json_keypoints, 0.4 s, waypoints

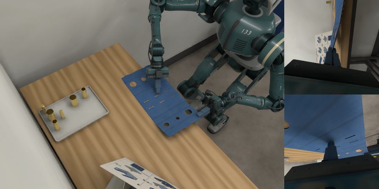R 562 -44 18, 32 55 -77, -88 48 -3, 0. L 496 197 30, 100 -6 0, 2 28 -96, 1. Base. Camera 1135 513 1099, -37 -44 -82, -80 60 4
{"right": {"points": [522.7, -109.9, 110.4, 570.3, -49.1, 17.9, 552.8, -39.5, 17.4]}, "left": {"points": [375.9, 203.2, 30.4, 495.9, 199.6, 20.1, 495.5, 193.5, 40.6]}, "base": [0.0, 0.0, 0.000]}

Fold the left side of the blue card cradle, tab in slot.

{"right": {"points": [520.7, -108.5, 99.8, 566.2, -49.7, 5.0, 548.7, -40.0, 4.7]}, "left": {"points": [375.7, 184.6, 67.3, 495.9, 184.9, 60.0, 495.1, 171.4, 74.7]}, "base": [-0.1, 0.5, 0.000]}
